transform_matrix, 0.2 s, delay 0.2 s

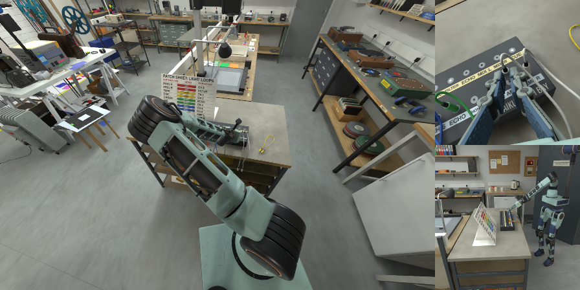R 613 -106 949, 64 -47 -61, -59 -80 1, 10. Base. Camera -4 123 1588, 64 -10 -76, -16 -99 0
matrix: 0.492 -0.593 0.637 0.613 -0.356 -0.805 -0.475 -0.106 0.794 0.007 -0.607 0.949; gripper: 0.010
base: 0.000 0.000 0.000

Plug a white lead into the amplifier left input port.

matrix: 0.494 -0.593 0.636 0.613 -0.356 -0.805 -0.474 -0.105 0.793 0.008 -0.609 0.943; gripper: 0.000
